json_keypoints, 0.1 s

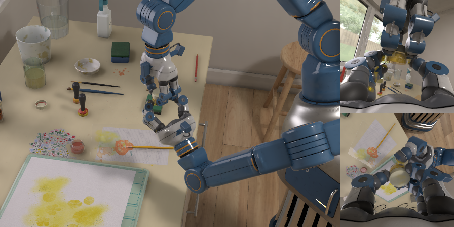R 470 -320 272, -4 6 -100, -8 99 6, 24, tips 0 -23 115, 18 22 117, -18 25 117. L 466 -313 238, 5 -80 60, -97 12 23, 41, tips 0 33 115, 16 -31 117, -15 -31 117. Camera 1175 610 1142, -49 -61 -63, -80 60 5
{"right": {"points": [474.0, -327.6, 391.6, 471.3, -342.5, 270.5, 467.7, -298.4, 273.2], "thumb": [0.0, -23.3, 114.6], "index": [17.8, 22.4, 116.7], "middle": [-17.9, 24.7, 117.4]}, "left": {"points": [460.5, -217.0, 165.6, 436.6, -309.2, 244.7, 495.8, -316.3, 230.7], "thumb": [0.0, 32.5, 115.4], "index": [15.5, -31.3, 117.1], "middle": [-15.3, -31.3, 117.0]}}

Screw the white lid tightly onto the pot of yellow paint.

{"right": {"points": [474.0, -327.6, 391.7, 470.7, -335.2, 271.0, 468.3, -305.6, 272.9], "thumb": [0.0, -6.3, 104.8], "index": [12.8, 7.4, 108.7], "middle": [-13.1, 7.6, 109.1]}, "left": {"points": [460.5, -217.0, 165.5, 437.3, -309.3, 244.5, 495.1, -316.2, 230.8], "thumb": [0.0, 30.6, 115.4], "index": [15.5, -28.9, 117.1], "middle": [-15.3, -28.9, 116.9]}}
